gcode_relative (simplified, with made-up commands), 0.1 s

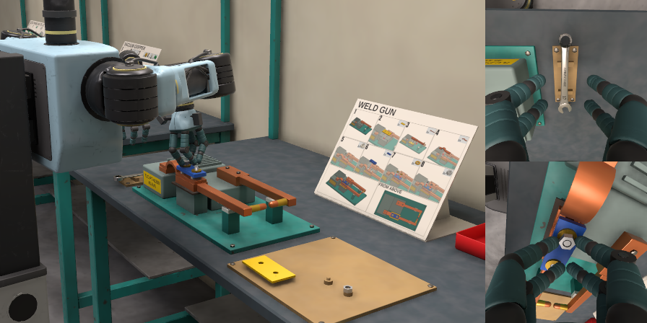R 441 118 129, 5 -16 -99, 96 28 0, 18, tips 19 -16 130, 19 18 131, -19 8 127, -19 -9 128. L 449 425 130, 3 3 -100, 11 99 3, 49, tips 19 33 131, 19 -32 131, -19 -32 131, -19 33 131. Base. Camera -523 -1290 611, 60 75 -27, 78 -63 1

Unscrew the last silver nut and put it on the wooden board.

T1 G91 G1 X-3.4 Y1.0 Z-0.2 A0.0 B0.0 C-12.8 S18.7
T2 G91 G1 X0.0 Y0.0 Z0.0 A0.0 B0.0 C0.0 S49.4
